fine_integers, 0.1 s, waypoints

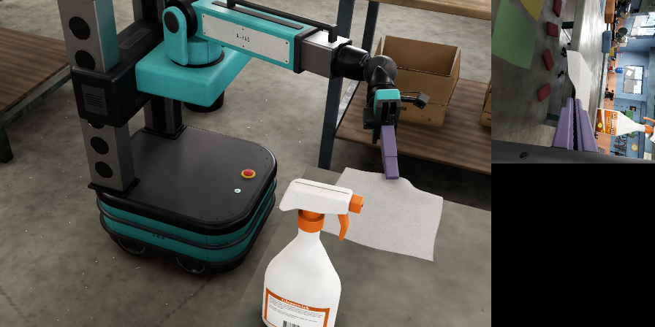R 685 -443 791, 31 -89 -33, 0 -34 94, 2. Camera 719 -1344 1477, -28 74 -62, 93 37 2
68499,-44331,79094,19039,2154,3032,188

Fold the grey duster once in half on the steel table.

68464,-44994,80401,23188,1497,3664,0
